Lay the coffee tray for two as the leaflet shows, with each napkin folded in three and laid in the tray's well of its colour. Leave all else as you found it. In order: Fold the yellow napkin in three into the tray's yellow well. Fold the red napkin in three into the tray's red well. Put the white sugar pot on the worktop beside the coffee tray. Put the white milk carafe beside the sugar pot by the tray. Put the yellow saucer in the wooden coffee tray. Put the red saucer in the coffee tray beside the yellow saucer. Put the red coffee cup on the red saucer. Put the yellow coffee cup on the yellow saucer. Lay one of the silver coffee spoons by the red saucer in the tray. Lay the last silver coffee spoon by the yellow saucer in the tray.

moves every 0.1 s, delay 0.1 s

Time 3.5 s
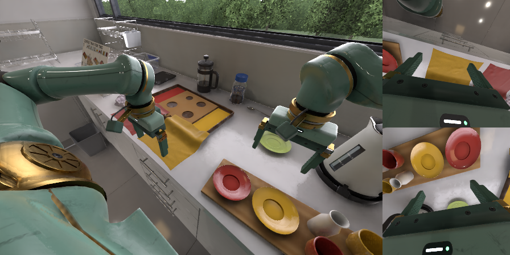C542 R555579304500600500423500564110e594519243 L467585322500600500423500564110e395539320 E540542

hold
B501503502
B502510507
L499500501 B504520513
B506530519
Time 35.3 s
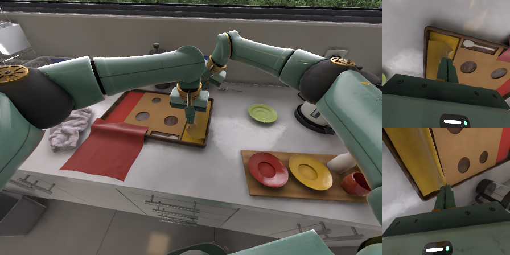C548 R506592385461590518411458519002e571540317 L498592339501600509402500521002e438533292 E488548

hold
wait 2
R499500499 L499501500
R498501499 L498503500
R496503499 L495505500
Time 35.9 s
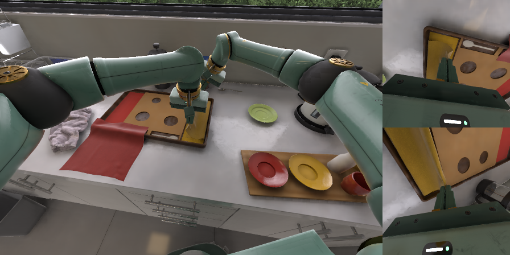C548 R505592385461590518411458519002e571540317 L497593339501600509402499521002e438533292 E488548

R495504499 L494506500
R495505499 L494507500
R496505500 L494507499
R496506500 L495507499
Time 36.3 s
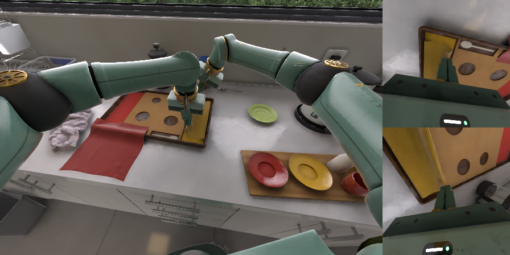C548 R504594385461590517411458519002e569541317 L495596339501600509402499521002e436535292 E488548

R496507500 L496508500
R496507500500500501500 L496509500500500502500
R496507500501500503500 L496509500501499504500
R496508500501500504500 L497509500501500506500
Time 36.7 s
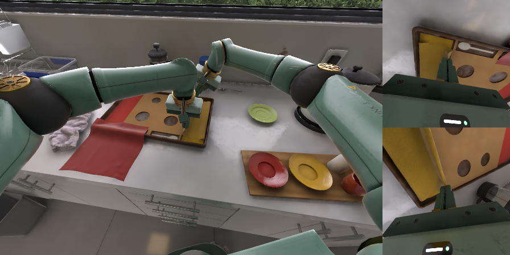C548 R502598385460590517412457519002e568543317 L493600339500600509402498521002e435537292 E488548

R497508501501500504500 L498508500501500506500
R499508500501500504500 L499507500502500506500
R502507499501500504500 L500506499502500507500
R505506498501500504500 L503506498502500507500
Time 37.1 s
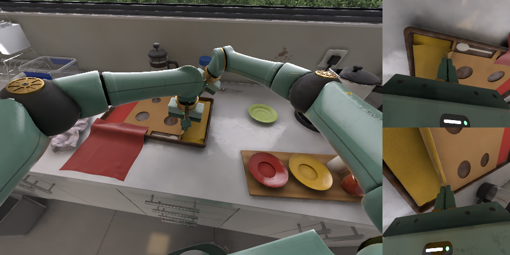C548 R501601385455587519414452518002e569547316 L492603339491599512403488520002e439538292 E488548

R507506498501500504500 L504505498501500507500
R508506498501500504500 L504504499501500507500
R508505498501500503500 L505503499502500506500
R507504498501500503500 L505503498502500506500
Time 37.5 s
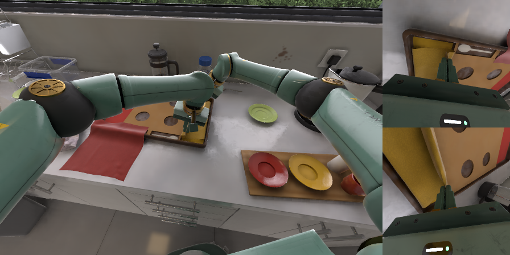C548 R504604385450584520417447518002e574550315 L494606339481597513404478520002e445538292 E488548

R507505497500500503500 L505502498502500506500
R507505497500499503500 L505502498501500506500
R507504497501500503500 L505501499501500506500
R508503497501500503500 L505500499501500506500
